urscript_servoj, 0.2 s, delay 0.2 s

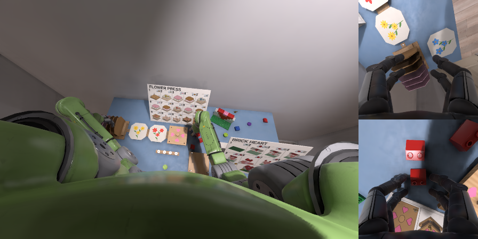R joints -18 -10 19 79 147 105 45, 398 -94 798, 0 0 -100, -51 86 0, 47, tips 18 -32 147, 18 31 146, -18 31 146, -18 -31 147. L joints 53 -28 64 75 58 -146 -21, 291 474 991, -1 0 -100, -89 45 0, 58, tips 19 37 146, 18 -37 147, -18 -37 147, -18 37 146. Torso joints 842. Base. Camera 92 8 1666, 41 4 -91, 11 -99 0
servoj([-0.3143, -0.1817, 0.3264, 1.3732, 2.5653, 1.8299, 0.7768]) # right
rq_move(160) # right
set_thumb([0.018, -0.032, 0.147]) # right
set_index([0.018, 0.031, 0.146]) # right
set_middle([-0.018, 0.031, 0.146]) # right
set_ring([-0.018, -0.031, 0.147]) # right
servoj([0.9188, -0.4874, 1.1226, 1.3077, 1.0128, -2.5398, -0.3693]) # left
rq_move(138) # left
set_thumb([0.019, 0.037, 0.146]) # left
set_index([0.018, -0.037, 0.147]) # left
set_middle([-0.018, -0.037, 0.147]) # left
set_ring([-0.018, 0.037, 0.146]) # left
set_torso([0.842])
set_base([0.000, 0.000, 0.0000])

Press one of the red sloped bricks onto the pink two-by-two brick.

servoj([-0.3185, -0.1760, 0.3251, 1.3670, 2.5654, 1.8289, 0.7727]) # right
rq_move(229) # right
set_thumb([0.018, -0.014, 0.147]) # right
set_index([0.018, 0.016, 0.146]) # right
set_middle([-0.018, 0.016, 0.147]) # right
set_ring([-0.018, -0.016, 0.147]) # right
rq_move(139) # left
set_base([0.000, 0.000, -0.0001])
